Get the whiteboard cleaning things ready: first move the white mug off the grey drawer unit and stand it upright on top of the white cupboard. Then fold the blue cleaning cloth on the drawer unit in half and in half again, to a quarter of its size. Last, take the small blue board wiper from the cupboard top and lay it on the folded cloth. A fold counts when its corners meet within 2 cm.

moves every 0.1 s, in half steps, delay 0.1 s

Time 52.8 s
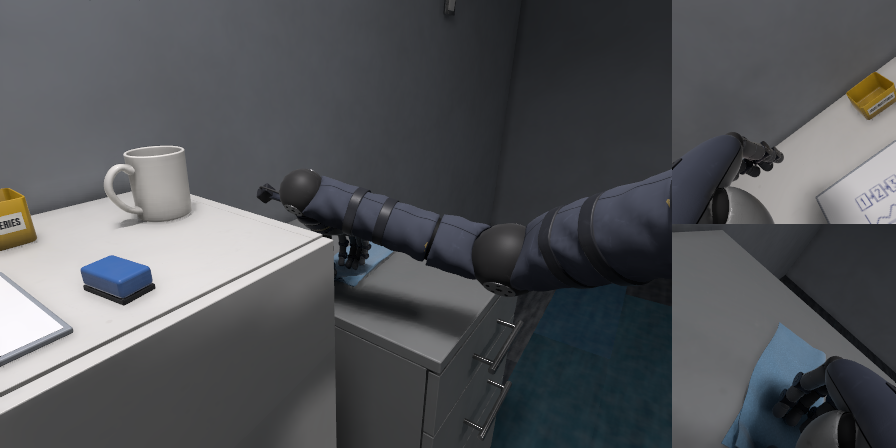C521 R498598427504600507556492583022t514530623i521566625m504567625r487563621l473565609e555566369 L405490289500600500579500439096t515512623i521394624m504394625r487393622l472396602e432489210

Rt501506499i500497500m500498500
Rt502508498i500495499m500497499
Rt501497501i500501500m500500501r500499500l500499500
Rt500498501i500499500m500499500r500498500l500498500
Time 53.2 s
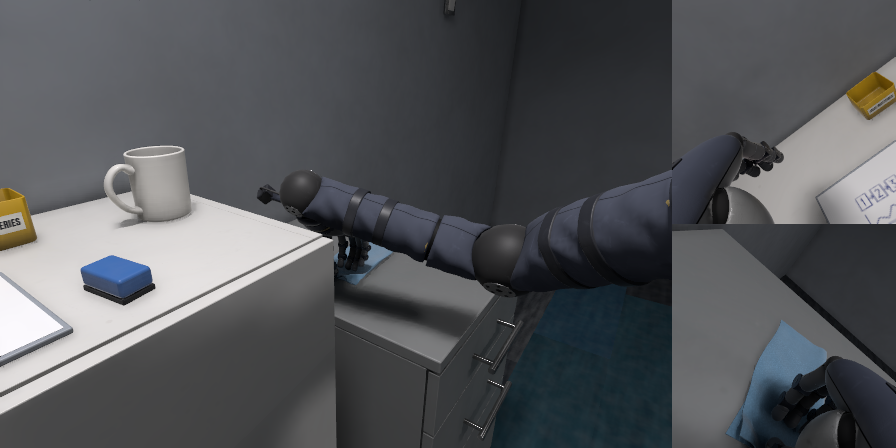C521 R499599427504600507556492583012t515537622i521562624m504564625r487562621l473564609e555566369 L405490290500600500579500439096t515512623i521394624m504394625r487393622l472396602e432489210

Rt500501501i500498500
Rt501504500i500495499m500498499
Rm500497499r500499500l500499500
Rt500503499i500497499r500498500l500498500
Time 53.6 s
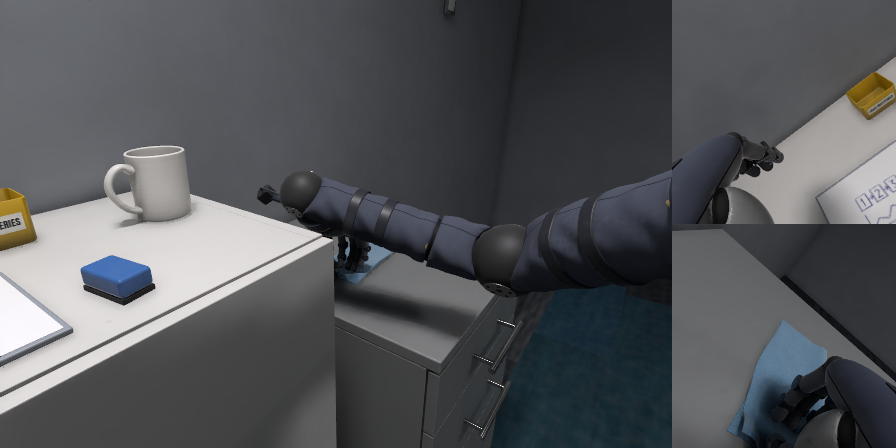C521 R499599427504600507556492583007t516539622i521560624m504564625r487560621l473562609e555566369 L405490290500600500579500439096t515512623i521394624m504394625r487393622l472396602e432489210

Rm500497500l500498500
Rt500501500i500498500r500498500l500498500
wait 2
Rt500501500i500498500m500499500r500499500l500499500
hold
Rt500502500m500498500r500499500l500499500
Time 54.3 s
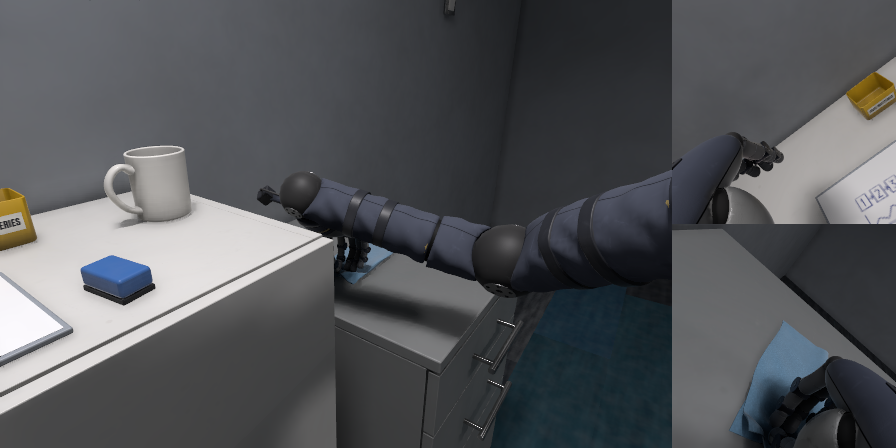C521 R499599427505600507556491583001t516542621i521557624m504560624r487557621l472559609e555566369 L405490290500600500579500439096t515512623i521394624m504394625r487393622l472396602e432489210

Ri499498499r500499500l500499500
Rt500502500r500498500l500499500
Ri500498500m500499500l500499500
Rt500502500i500498500m500499500l500499500
Rl500499500
R503504501t500503499i500497499m500498499r500499500l500498500
